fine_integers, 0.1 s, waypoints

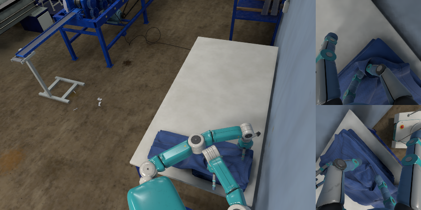R 406 96 198, 22 -9 -97, -66 72 -21, 39, tips 0 -26 123, 93 0 111, 0 27 123, -96 0 109. L 684 204 81, 13 0 -99, 68 -73 9, 0, tips 0 -3 121, 78 0 121, 0 -16 121, -80 0 120. Base. Camera -13 -364 1425, 20 65 -74, 91 -40 -11
40605,9594,19803,-10787,27535,-2430,3925,0,-2614,12333,9305,0,11133,0,2650,12329,-9589,0,10891,68380,20425,8065,28666,11351,1896,16,0,-292,12066,7805,0,12061,0,-1648,12122,-7957,0,11979,0,0,0

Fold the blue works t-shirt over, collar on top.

40572,9517,19818,-10802,27473,-2521,3958,0,-2624,12331,9629,0,10812,0,2698,12363,-9528,0,10870,68449,20373,9165,27946,10937,2273,0,0,-1194,11458,7650,0,12152,0,-149,11319,-7583,0,12144,47,-5,4
